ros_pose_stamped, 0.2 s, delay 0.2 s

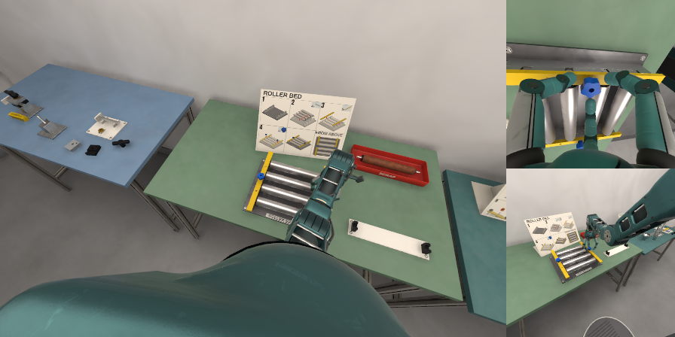R 577 -91 88, -19 7 -98, -92 34 20, 48, tips 0 -33 152, 28 16 152, -28 16 152. Base. Camera 96 26 861, 52 21 -83, 37 -93 0
pose: {position: {x: 0.5770, y: -0.0915, z: 0.0875}, orientation: {x: 0.568, y: -0.817, z: -0.083, w: 0.058}}
gripper: {position: 0.0483}
thumb: {thumb_x: 0.0000, thumb_y: -0.0326, thumb_z: 0.1524}
index: {index_x: 0.0279, index_y: 0.0161, index_z: 0.1521}
middle: {middle_x: -0.0282, middle_y: 0.0163, middle_z: 0.1524}
base: {forward: 0.0000, left: 0.0000, turn_left: 0.000}

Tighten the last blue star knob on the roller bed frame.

pose: {position: {x: 0.5753, y: -0.0908, z: 0.0874}, orientation: {x: 0.550, y: -0.829, z: -0.089, w: 0.058}}
gripper: {position: 0.0330}
thumb: {thumb_x: 0.0000, thumb_y: -0.0224, thumb_z: 0.1524}
index: {index_x: 0.0198, index_y: 0.0111, index_z: 0.1521}
middle: {middle_x: -0.0196, middle_y: 0.0112, middle_z: 0.1524}
base: {forward: 0.0001, left: 0.0000, turn_left: 0.000}
